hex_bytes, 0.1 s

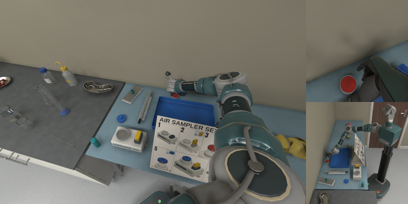R 176 657 649, -15 93 34, 91 0 41, 48, tips 15 4 124, 15 90 126, 6 44 74, -10 40 66, -22 39 59. Base. Camera 1533, 0 76 65, 100 0 0

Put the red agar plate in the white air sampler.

80480387E80781080480280180D8028007F1807800800800800800800800800800800800800
